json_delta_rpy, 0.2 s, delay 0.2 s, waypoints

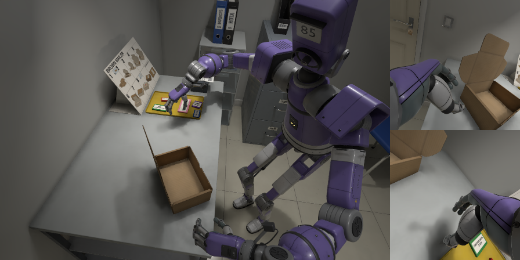R 463 -347 106, 2 0 -100, 100 5 2, 62, tips 15 11 125, 24 87 126, 6 88 125, -10 40 65. L 574 237 141, -6 -81 -59, -97 17 -14, 40, tips 15 -19 125, 22 -75 125, 4 -74 125, -13 -75 122. Base. Camera 740 446 805, -31 -63 -71, -92 39 4

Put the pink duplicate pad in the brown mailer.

{"right": {"position": {"x": -58.5, "y": -83.1, "z": -20.0}, "rotation": {"roll": -0.3, "pitch": 0.3, "yaw": -24.6}, "grip": 0.69, "thumb": {"thumb_x": 0.3, "thumb_y": -4.5, "thumb_z": 0.0}, "index": {"index_x": 0.0, "index_y": -0.9, "index_z": 0.0}, "middle": {"middle_x": 0.0, "middle_y": 0.8, "middle_z": 0.0}, "ring": {"ring_x": 0.0, "ring_y": -0.4, "ring_z": 0.6}}, "left": {"position": {"x": 0.2, "y": -0.6, "z": -0.4}, "rotation": {"roll": 0.2, "pitch": -0.2, "yaw": -0.2}, "thumb": {"thumb_x": 0.3, "thumb_y": -1.2, "thumb_z": -0.5}, "index": {"index_x": 0.0, "index_y": -0.2, "index_z": 0.0}, "middle": {"middle_x": 0.0, "middle_y": 0.6, "middle_z": -0.2}}, "base": {"forward": 0.2, "left": -0.2, "turn_left": 0.0}}
